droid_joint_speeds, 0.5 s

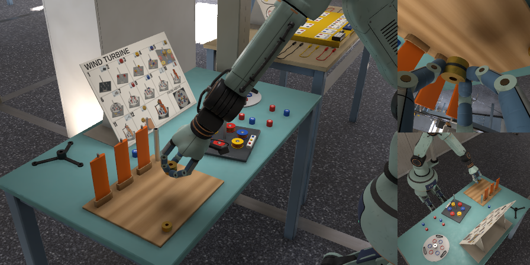R joints -34 24 113 -80 17 6, 488 275 117, 54 10 -84, -19 98 0, 19, tips 0 -34 151, 12 4 148, -4 5 146. Torso joints 230. Base. Camera -2 970 713, 44 -75 -50, -86 -50 0

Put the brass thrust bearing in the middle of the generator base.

[0.26, -0.37, 0.16, 0.60, 0.02, -0.63, 0.97, 0.000, 0.000, 0.000, 0.000, 0.000, 0.000, 0.000, 0.000, 0.000, 0.000, 0.000, 0.000, 0.000]
